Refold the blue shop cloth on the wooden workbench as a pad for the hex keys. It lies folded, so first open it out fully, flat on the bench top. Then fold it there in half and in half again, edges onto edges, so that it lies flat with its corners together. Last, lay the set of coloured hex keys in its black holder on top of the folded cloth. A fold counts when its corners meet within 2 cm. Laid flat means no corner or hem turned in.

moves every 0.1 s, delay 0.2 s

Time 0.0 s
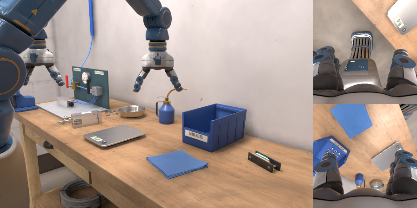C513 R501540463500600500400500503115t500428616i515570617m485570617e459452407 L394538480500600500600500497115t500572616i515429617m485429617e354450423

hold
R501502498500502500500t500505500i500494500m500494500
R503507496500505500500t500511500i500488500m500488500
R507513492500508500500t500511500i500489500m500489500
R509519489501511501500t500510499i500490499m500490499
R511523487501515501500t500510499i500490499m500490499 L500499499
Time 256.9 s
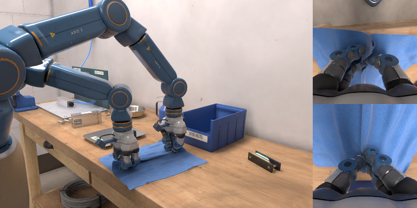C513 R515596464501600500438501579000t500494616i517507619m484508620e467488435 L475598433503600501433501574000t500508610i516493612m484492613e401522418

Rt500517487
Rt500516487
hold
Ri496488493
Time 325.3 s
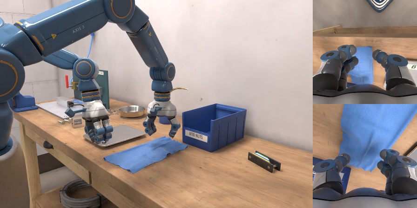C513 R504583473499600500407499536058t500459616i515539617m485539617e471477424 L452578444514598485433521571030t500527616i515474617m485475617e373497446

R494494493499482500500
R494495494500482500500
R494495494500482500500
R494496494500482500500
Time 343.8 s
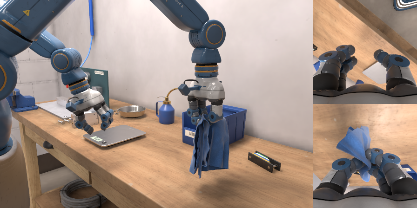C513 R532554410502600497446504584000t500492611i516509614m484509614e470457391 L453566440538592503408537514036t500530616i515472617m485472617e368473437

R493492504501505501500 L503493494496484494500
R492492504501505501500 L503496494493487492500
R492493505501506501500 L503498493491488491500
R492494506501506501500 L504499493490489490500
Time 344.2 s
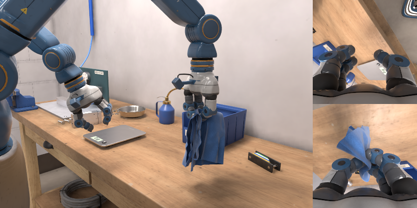C513 R529551412501600498454502589000t500492611i516509614m484509614e468455390 L454563437546589507412546490036t500530616i515472617m485472617e370466430

R493494505501505501500 L505500493489489489500
R492495504500505500500 L505500492489489489500
R491496505499506500500 L505500492490490489500
R491496505499506500500 L504501492490490490500
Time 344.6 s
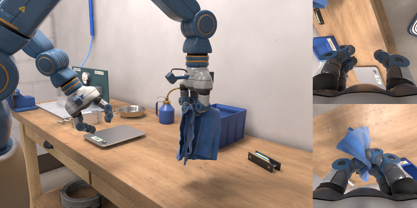C513 R526548415500600499462501592000t500492611i516509614m484509614e465453390 L457563434559581502424556467036t500530616i515472617m485472617e370464427

R491496505499506500500 L504501492489489490500
R491497505499506500500 L505500492489489489500
R491497505499506500500 L505500493490489489500e511500488
R490497506499506500500 L504500493490489490500
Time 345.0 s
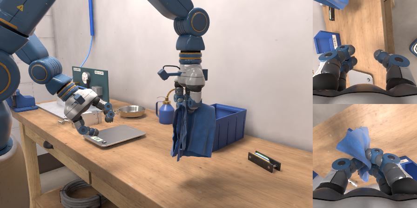C513 R522547417500600498471502596000t500492611i516509614m483509614e463451390 L459563431571571500441559445036t500530616i515472617m485472617e374464423

R490498506499506500500 L505500492490489490500
R490498506499505499500 L505500492490489489500
R491497505499505500500 L506501493490491490500
R491497505499506500500 L507502492490492491500
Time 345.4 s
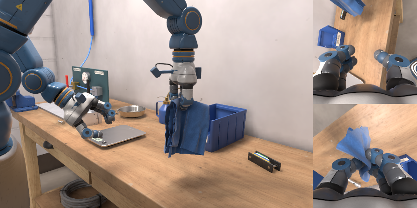C513 R518546420500600496479504598000t500492611i516509614m483509614e461449390 L461563427581558503462557427036t500530616i515472617m485472617e378465420

R491497505498506500500 L511503491488494490500
R490497506498506500500 L514504490485496490500
R490498506499506500500 L515505491485496490500
R491498506499506500500 L515505491485496490500
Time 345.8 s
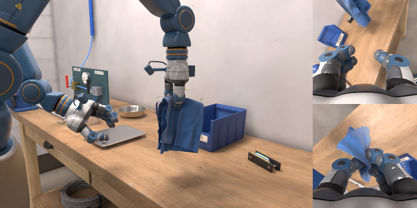C513 R513545422500600494489506599000t500492611i516509614m483509614e459448390 L466565423588547501477546414036t500530616i515472617m485472617e380472425

R492497504499505500500 L516505490485497490500e506526515
R493497504499504500500 L516505490485497490500
R493498503499504500500 L516505490485497490500
R494499503500504500500 L515505490485497490500
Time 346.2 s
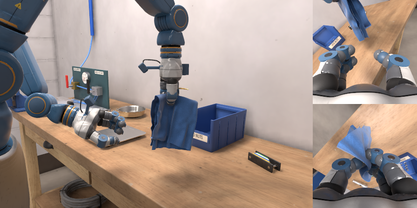C513 R510544425500600492496508600000t500492611i516509614m483509614e458447390 L473567419594533497488527405036t500530616i515472617m485472617e383484432

R495499503500503500500t500506496 L514505491486496491500
R496498502499502500500 L513505492487497492500
R497498502499502500500 L510503493490498493500
R498499502 L507502496493498495500
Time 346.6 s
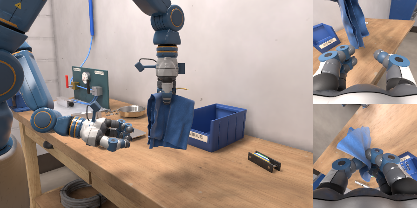C513 R507543426499600491501509600000t500493611i516509614m483509614e457447390 L479570415598519496495506400036t500530616i515472617m485472617e385497436

R498500500500501500500 L503501498
hold
hold
L500500499
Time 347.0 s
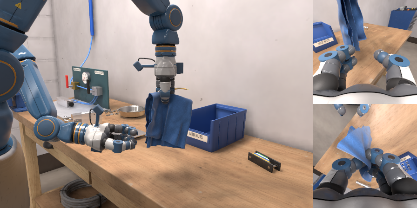C513 R507543426499600491503509600000t500493611i516509614m483509614e457447390 L481571414599514497497500400036t500530616i515472617m485472617e386501437

hold
hold
hold
L500499499
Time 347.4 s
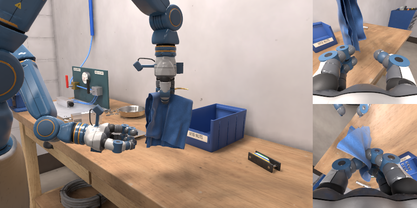C513 R507543426499600491503509600000t500493611i516509614m483509614e457447390 L481571414599514497497500400036t500530616i515472617m485472617e386501437

hold
hold
hold
hold
hold
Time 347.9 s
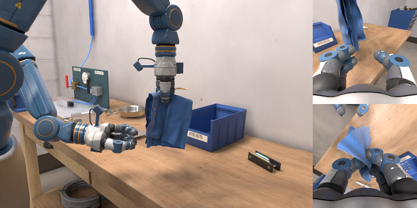C513 R507543426499600491503509600000t500493611i516509614m483509614e457447390 L481570414599514497497500400036t500530616i515472617m485472617e386501437

hold
hold
hold
hold
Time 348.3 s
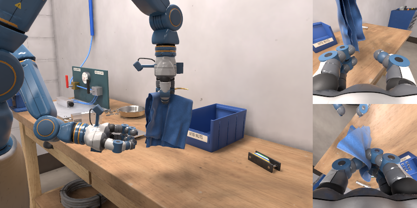C513 R507543426499600491503509600000t500493611i516509614m483509614e457447390 L481570414599514497497500400036t500530616i515472617m485472617e386501437

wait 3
L505494497499498503500t500499500
L509487494499497507500t500495498i500502499m500503499
L511484493500496509500t500497500i500502500m500502500
L512483493500495509500t500497499
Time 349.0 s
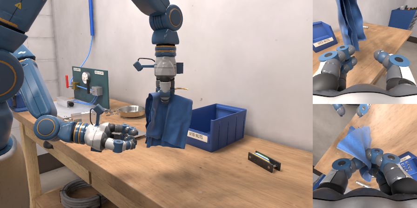C513 R507543426499600491503509600000t500493611i516509614m483509614e457447390 L483569413598517499499499400035t500529616i515472617m485472617e387497434

L512483493500495509500t500494498i500505499m500505499
L511484493500496508500t500500501i500499500m499500500
L509490495500497505500t500497499i500503499m500503499
L508496497t500503501i500500501m500499501e505494488
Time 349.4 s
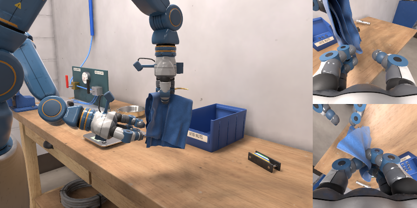C513 R507543426499600491503509600000t500493611i516509614m483509614e457447390 L488561410595531505505500400027t500524615i515475617m485475617e389485425

L509498500500500501500
L509499501
L508500502500498501500
L506501503499497502500
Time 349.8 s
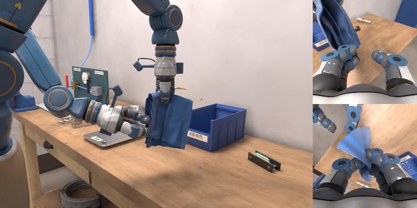C513 R507543426499600491503509600000t500493611i516509614m483509614e457447390 L492559409594534507507500400029t500526615i515475617m485475617e391484422

L506501504499496502500
L506501504500495502500
L504500503
hold
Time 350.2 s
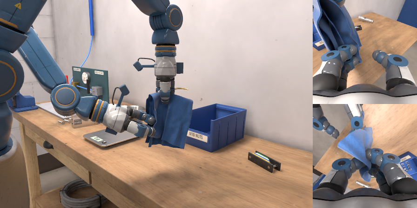C513 R507543426499600491503509600000t500493611i516509614m483509614e457447390 L495560411592536511512499401030t500527616i515475617m485474618e393484418

hold
hold
hold
hold
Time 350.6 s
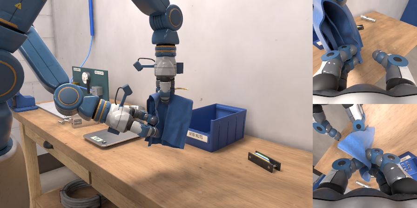C513 R507543426499600491503509600000t500493611i516509614m483509614e457447390 L496560411592537513514500401030t500527616i515475617m485474618e394484418

hold
hold
hold
hold
hold
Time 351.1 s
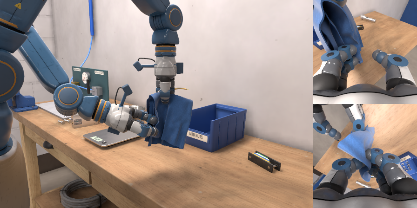C513 R507543426499600491503509600000t500493611i516509614m483509614e457447390 L496560411592537513514500401030t500527616i515475617m485474618e394484418

R501499499500504500500 L500500501500498501500t500499500i500501500m500501500
R502499497500508500500 L501500503500496501500
R503500496500510500500 L501500503500495500500
R503500496500510500500 L501500503500495500500t500501500
R502500496500510500500 L502500502500495500500t500498499i500502499m500503499
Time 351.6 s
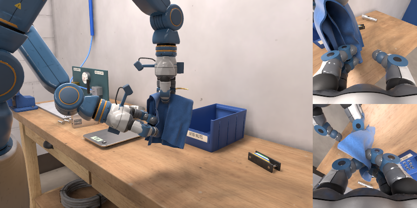C513 R507543426498600491511509599000t500493611i516509614m483509614e457447390 L496560412591538516518500402029t500526616i515475617m485475618e394483415

R502500496500510500500 L502500503501495500500t500499500i500501500m500501500
R502500496500509500500 L501501503501495500500i500502499m500502499
R502500496500509500500 L502500502500495500500i500501500m500501500
R501499495500510500500 L502500502500495500500t500499500m500502500
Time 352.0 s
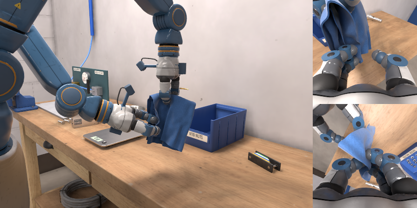C513 R508543424497600491526509596000t500493611i516509614m483509614e458447390 L497560413590537524525500403027t500525615i515476617m485476617e396483412

R501499495500510500500 L502500502500495500500t500496499i500503499m500503499
R502500495500510500500 L503500503500495500500t500499500i501500500m500501500
R502500496500510500500 L503501502500496500500m500499500
R501500497500509500500 L503501502500496500500i500499501
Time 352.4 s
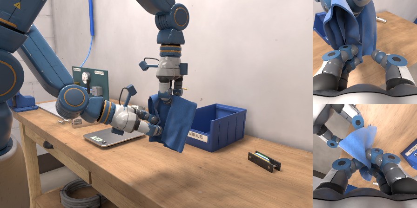C513 R509543422496600492540509591000t500493611i516509614m483509614e458447389 L498560414588537530533500405023t500524615i515478617m485478617e398484408

R500499497500508500500 L502500502500496500500
R500499497
R500500499500501500500
R500500500
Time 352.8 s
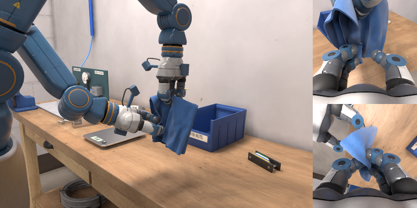C513 R510543421495600492552509585000t500493611i516509614m483509614e458447389 L499561415586537535538500407024t500524615i515477617m485477617e399485406

hold
hold
hold
hold
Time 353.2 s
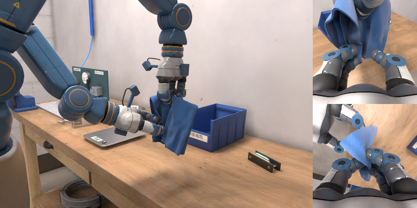C513 R510543420495600492552509585000t500493611i516509614m483509614e458447389 L499560415586537535538500407024t500524615i515477618m485477617e399485406

hold
hold
hold
hold
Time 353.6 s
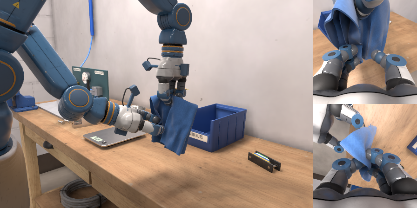C513 R510543420495600492552509585000t500493611i516509614m483509614e458447389 L499560415586537535538500407024t500524615i515477618m485477617e399485406

hold
hold
hold
hold
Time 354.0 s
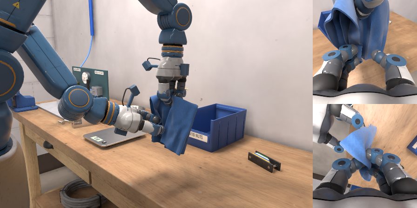C513 R510543420495600492552509585000t500493611i516509614m483509614e458447389 L499560415586537535538500407024t500524615i515477618m485477617e399485406

hold
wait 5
R500500498500505500500 L497499498t500502501i500499500m500499501
R500500496500509500500 L494499496
R500499495500510500500 L492499495500501500500t500501500m500499500
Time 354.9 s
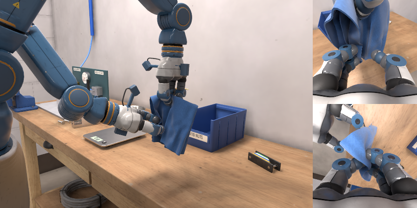C513 R510543420494600493555509583000t500493611i516509614m483509614e458447389 L498560415586537535538500407025t500524616i515477618m485477617e399484406

R500499495500510500500 L491499495
R499500495500510500500 L491499495500501500500
R500500495500510500500 L492499495500501500500
R500500495500511500500 L492499495500501500500
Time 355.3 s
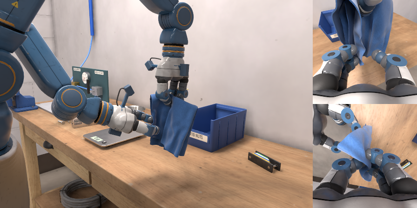C513 R510543418493600494567509574000t500493611i517509614m483509614e457447388 L495560413586537534537500407027t500525616i515476618m485476617e398482407

R500500495500511500500 L492499495
R500499496500509500500 L493499496500501500500
R500499496500508500500 L494499497
hold
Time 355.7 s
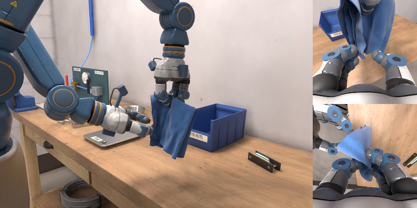C513 R510543416492600495578509562000t500493611i517509614m483509614e457447387 L491560411587537533535500406027t500525616i515476618m485476617e396480407

L499500499
hold
hold
hold
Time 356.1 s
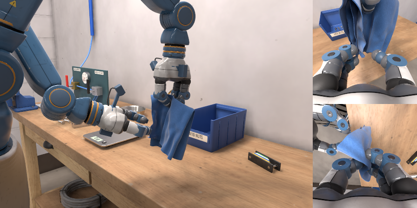C513 R510543415492600495580509559000t500493611i517509614m483509614e457447387 L490559410587537532535500406027t500525616i515476618m485476617e396479407

hold
hold
hold
hold
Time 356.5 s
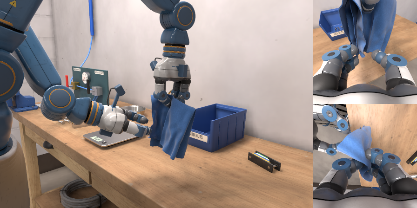C513 R510543415492600495580509559000t500493611i517509614m483509614e457447387 L490559410587537532535500406027t500525616i515476618m485476617e396479407

hold
hold
R500500500500501500500
hold
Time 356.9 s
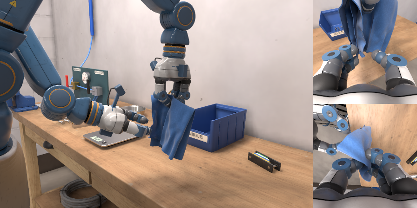C513 R510543415492600495580509559000t500493611i517509614m483509614e457447387 L490559410587537532535500406027t500525616i515476618m485476617e396479407

hold
L505500503
L510500506
L510501506
